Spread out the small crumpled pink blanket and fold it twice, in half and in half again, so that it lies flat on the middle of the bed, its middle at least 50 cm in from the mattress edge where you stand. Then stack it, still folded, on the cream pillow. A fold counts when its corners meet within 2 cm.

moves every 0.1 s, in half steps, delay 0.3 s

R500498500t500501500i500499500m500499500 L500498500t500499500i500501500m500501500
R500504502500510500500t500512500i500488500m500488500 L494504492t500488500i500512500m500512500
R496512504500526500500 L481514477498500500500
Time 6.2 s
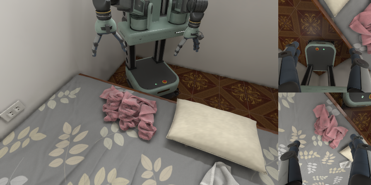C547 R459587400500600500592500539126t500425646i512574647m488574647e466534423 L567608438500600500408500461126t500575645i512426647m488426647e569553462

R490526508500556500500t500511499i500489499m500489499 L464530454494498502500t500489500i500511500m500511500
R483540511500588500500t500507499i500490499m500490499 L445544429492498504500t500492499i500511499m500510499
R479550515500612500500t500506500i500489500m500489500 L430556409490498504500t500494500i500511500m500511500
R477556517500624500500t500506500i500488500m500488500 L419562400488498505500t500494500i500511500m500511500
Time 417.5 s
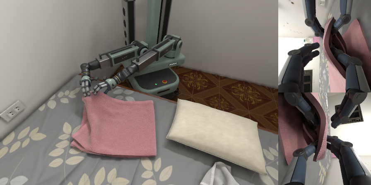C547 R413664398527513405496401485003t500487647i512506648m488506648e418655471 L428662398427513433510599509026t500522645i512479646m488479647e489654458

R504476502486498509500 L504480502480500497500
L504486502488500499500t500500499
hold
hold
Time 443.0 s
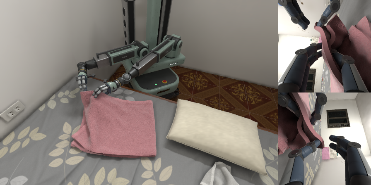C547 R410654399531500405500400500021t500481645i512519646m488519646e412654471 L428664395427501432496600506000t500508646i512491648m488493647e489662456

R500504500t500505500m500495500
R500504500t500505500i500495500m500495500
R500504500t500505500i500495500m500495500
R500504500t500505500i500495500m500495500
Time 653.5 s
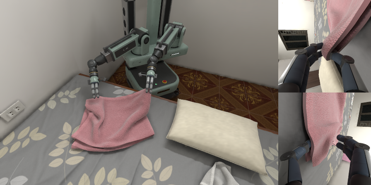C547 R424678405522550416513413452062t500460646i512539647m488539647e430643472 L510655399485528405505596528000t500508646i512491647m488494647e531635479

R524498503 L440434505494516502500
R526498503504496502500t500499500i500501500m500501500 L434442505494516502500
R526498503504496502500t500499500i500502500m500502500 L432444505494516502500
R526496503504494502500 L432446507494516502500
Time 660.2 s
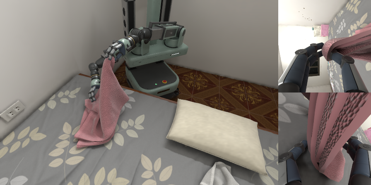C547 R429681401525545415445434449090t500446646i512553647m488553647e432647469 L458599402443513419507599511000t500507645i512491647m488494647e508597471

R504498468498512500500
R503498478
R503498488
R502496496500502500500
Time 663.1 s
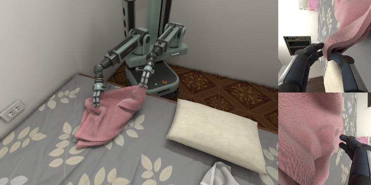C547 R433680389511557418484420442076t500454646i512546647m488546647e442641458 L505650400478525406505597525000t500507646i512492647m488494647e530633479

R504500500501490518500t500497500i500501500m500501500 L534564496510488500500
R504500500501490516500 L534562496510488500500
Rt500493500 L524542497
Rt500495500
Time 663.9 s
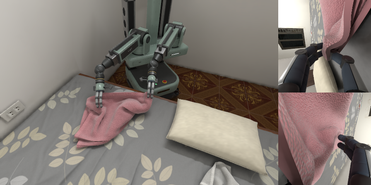C547 R434681389509559420502419441069t500456646i512542647m488542647e444641458 L514668399489534406504594533000t500508646i512492647m488494647e532643477

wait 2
R494498504498500500500t500498501 L504498500
R488496511494500502500t500500501i500499500m500499500 L506498498
R483494513492500502500 L508498498
R481494513492500502500 L508498498
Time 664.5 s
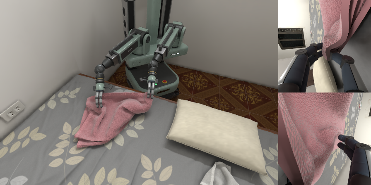C547 R434681389509559419502419441070t500456645i512542647m488542647e443641458 L514668399489534407504594534000t500508646i512492647m488494647e533643477

R481492513492500500500t500504500i500497500m500497500 L508498498
R481492515492500500500t500508499i500495499m500495499 L508498496
R481492515492500500500t500502500i500499500m500499500
R481494515492500500500 L508498496
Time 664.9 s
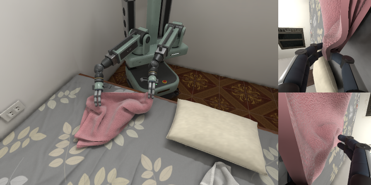C547 R431680391508556417503417445069t500455646i512542647m488542647e442642460 L515668398489534407503594534000t500508646i512492647m488494647e533643477

R481494513492500502500 L508498498
R481494513492500502500 L508498498
R481492513492500502500 L508498498
R483492513492500500500t500501500 L508498498
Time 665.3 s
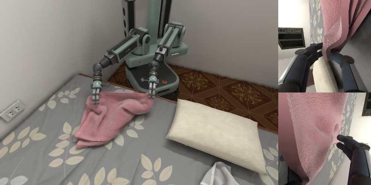C547 R427679394508551414503414449065t500458646i512540647m488540647e439643464 L517668397489534407504594534000t500508646i512492647m488494647e534643477

R488494509 L508498498500498500500
hold
hold
R500498502
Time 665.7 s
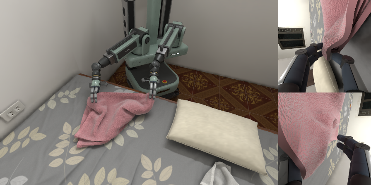C547 R424679396508547412504412453065t500458646i512540647m488540647e437644466 L517668397489534407504594534000t500508646i512492647m488494647e535643476

hold
hold
Rt500501499
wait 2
Rt500502500i500499500m500499500
R500500502t500505500i500496499m500496499
R500502504i500495500m500495500
R500504504t500505500i500495500m500495500
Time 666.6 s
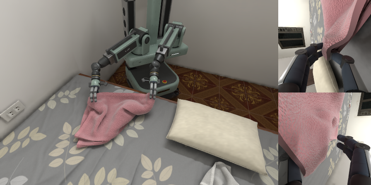C547 R423679396508547412504412453064t500459645i512540647m488540647e436644467 L518668397490534406503594534000t500508646i512492647m488494647e535643476

R500504504t500505500i500495500m500495500
R500502504t500502500i500499500m500499500
R500502504t500505500i500496500m500496500
R500502504i500495500m500495500
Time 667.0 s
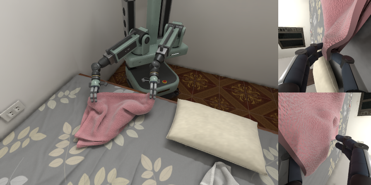C547 R423679397508547412504412453055t500464645i512535647m488535647e436645467 L518668397490534406503594534000t500508646i512492647m488494647e535643476

R500502504t500504500
R500502504t500504500i500495500m500495500
R500502504t500504500i500495500m500495500
R500502504t500505500i500495500m500495500
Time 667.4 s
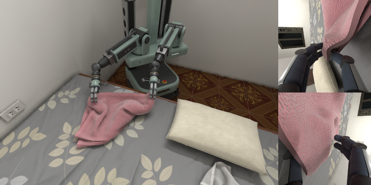C547 R423680398508547412504412453045t500468645i512531647m488531647e436646468 L518668397490534406503594534000t500508646i512492647m488494647e535643476

R500502504t500504500i500495500m500495500
R500502504t500505500i500495500m500495500
R500502504t500505500i500495500m500495500
R500502504t500505500i500495500m500495500
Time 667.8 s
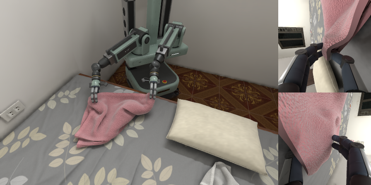C547 R423681398508547412504412453035t500473645i512525647m488525647e436646469 L518668397490534406503594534000t500508646i512492647m488494647e535643476

R500502504t500505500i500495500m500495500
R500502506t500505500i500495500m500495500
R500502506t500505500i500495500m500495500
R500502504t500505500i500495500m500495500
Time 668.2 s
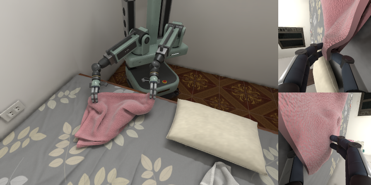C547 R423682399508547412504412453025t500478645i512520647m488520647e436647469 L518668397490534406503594534000t500508646i512492647m488494647e535643476

R500502504t500506500i500495500m500495500
R500502504t500506500i500494500m500494500
Rt500506500i500494500m500494500
R500500502t500507499i500493499m500493499
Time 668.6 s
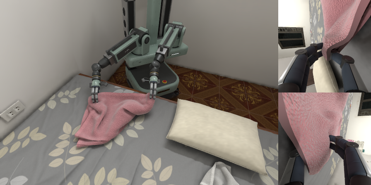C547 R423682400508547412504412453017t500481646i512516647m488516647e436647470 L518668397490534406503594534000t500508646i512492647m488494647e535643476

Rt500503499i500492499m500492499
R500496500498500500500i500492499m500492499
R500484502490498500500i500492499m500491499 L500496500496500500500
R498472502482498499500i500491498m500491498 L498492500494500500500
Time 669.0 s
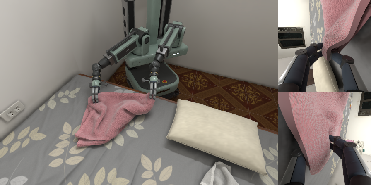C547 R423683400508547412504412453012t500484647i512513648m488513648e436648470 L518668397490534406503594534000t500508646i512492647m488494647e535643476

R498464504476498497500i500491498m500490498 L498490502492500500500
R498460504474496497500t500506498i500495498m500494498 L498488502490500500500
R498460504472496497500t500510496i500493496m500492496 L500488502490500500500
R498458502472496497500t500515495i500490495m500489495 L498488500490500500500
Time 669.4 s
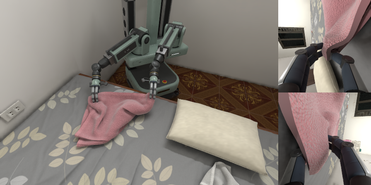C547 R423679400509539409503408461011t500481647i512509649m488509649e435648472 L517667397490531406503595531000t500508646i512492647m488494647e535643477

R498460502472496497500t500516494i500488495m500487494 L498486500490500500500
R498460502472496497500 L498486500490500500500
R498460502472498497500 L498486502490500502500
R498462502472498497500 L498488502492500502500
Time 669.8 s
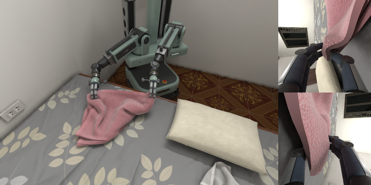C547 R422672401512524404503403476009t500483647i512508648m488509649e434650475 L517665397490526404503597525000t500507646i512492647m488494647e534644478

R498472502480498497500
L500496500496500500500
L502498500
L502498500
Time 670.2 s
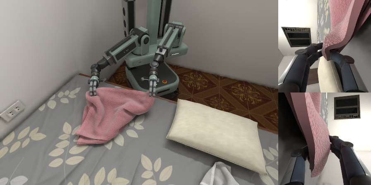C547 R422666401514509401501400491008t500483646i512509648m488509649e433653476 L517663397489521403502598521000t500507646i512492647m488494647e534645479

hold
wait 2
R498480498 L496482502
R494460494 L492462506
R483428489 L483432511
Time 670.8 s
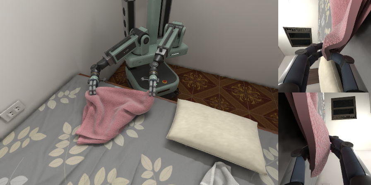C547 R422666401514507401501400493008t500483646i512509648m488509649e432653476 L517663397489520403502598520000t500507646i512492647m488494647e534646479

R477404483 L477406515
R471386481 L471390517
R471378479 L467382518
R471376479 L467380518
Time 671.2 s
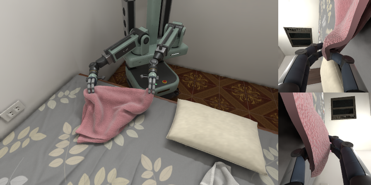C547 R420656399514507401501400493008t500483646i512509648m488509649e430646474 L514654399490520403502598520000t500507646i512492647m488494647e532638480

R471374479 L467380518
R469376479500504500500 L465380520
R467376478504508500500 L463382522502502500500
R465378474512518499500 L459382524506502500500
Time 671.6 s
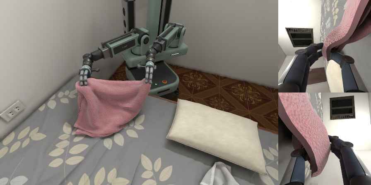C547 R415638396514508401501400492008t500483646i512509648m488509649e427634472 L509636402489520403502598520000t500507646i512492647m488494647e529626482

R463378470520528501500 L455384526508504500500
R461378470524536501500 L451386526510504500500
R461382470526538501500 L453392526510504498500
R465398476522534499500 L461408524510504498500
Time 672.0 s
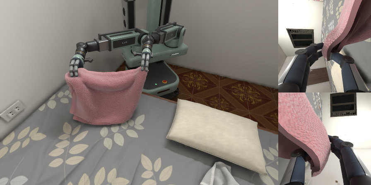C547 R409618392508513401500401487008t500483646i512508648m488509649e423616468 L502616405489523403503597522000t500507646i512492647m488494647e524610484

R473420481516526499500 L471428517508504500500
R483450489510518500500 L483456511504502500500
R494474494 L492476504
hold
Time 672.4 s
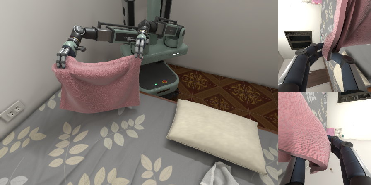C547 R401598387487529405495404472008t500483646i512508648m488509649e426589460 L493598410487529405504596529000t500508646i512492647m488494647e517589486

hold
hold
hold
hold
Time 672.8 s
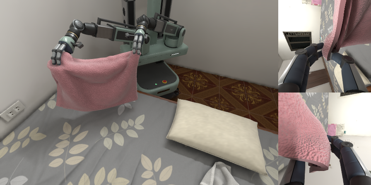C547 R400596386483531406494405470008t500483646i512508648m488509649e427586459 L492595410486530406505595530000t500508646i512492647m488494647e515587486

hold
hold
R502496500
hold
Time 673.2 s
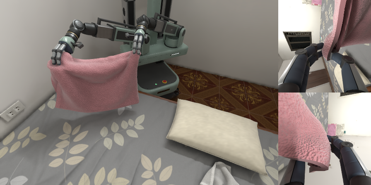C547 R400596386483531406494405470008t500483646i512508648m488509649e427586459 L492595410486530406504595530000t500508646i512492647m488494647e515587486

hold
hold
hold
hold
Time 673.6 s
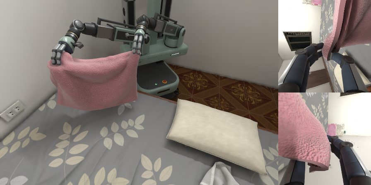C547 R400596386483531406494405470008t500483646i512508648m488509649e427586459 L492595410486530406504595530000t500508646i512492647m488494647e515587486

hold
hold
hold
hold
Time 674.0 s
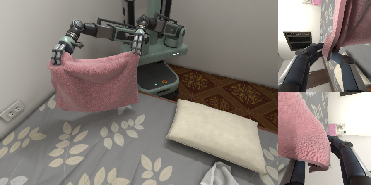C547 R400595386483531406494405470008t500483646i512508648m488509649e427586459 L492595410486530406504595529000t500508646i512492647m488494647e515587486

hold
hold
hold
hold
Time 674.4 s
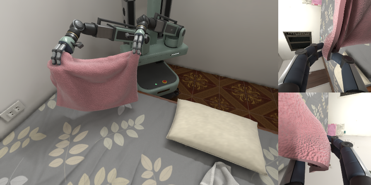C547 R400596386483531406494405470008t500483646i512508648m488509649e427586459 L492595410486530406504595529000t500508646i512492647m488494647e515587486

hold
hold
hold
hold
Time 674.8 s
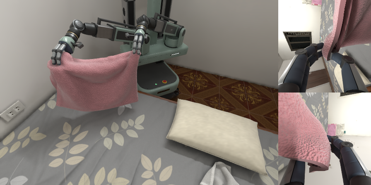C547 R400596386483531406494405470008t500483646i512508648m488509649e427586459 L492595410486530406504595529000t500508646i512492647m488494647e515587486

hold
hold
hold
hold
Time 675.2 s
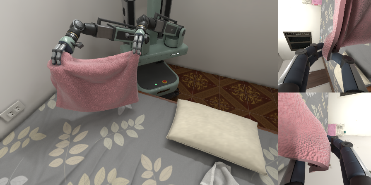C547 R400596386483531406494405470008t500483646i512508648m488509649e427586459 L492595410486530406504595529000t500508646i512492647m488494647e515587486

hold
hold
hold
hold
